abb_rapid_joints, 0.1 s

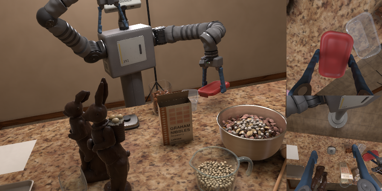R joints 144 38 -87 102 -97 148 -163, 303 -154 435, 0 0 -100, 0 100 0, 124. L joints 97 39 -90 88 -125 112 -62, 606 223 98, 9 0 -100, -96 -27 -8, 98. Camera 1528 -511 645, -84 32 -43, 41 90 -13
T_ROB_R: MoveAbsJ [144.3,37.6,-86.6,101.8,-96.8,147.9,-162.9], vmax, fine, tool0;
T_ROB_R: g_MoveTo 124.0;
T_ROB_L: MoveAbsJ [96.8,39.3,-89.7,87.5,-125.3,111.8,-62.3], vmax, fine, tool0;
T_ROB_L: g_MoveTo 98.0;

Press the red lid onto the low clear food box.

T_ROB_L: MoveAbsJ [96.2,38.6,-87.3,94.5,-128.0,114.1,-43.9], vmax, fine, tool0;
T_ROB_L: g_MoveTo 88.2;
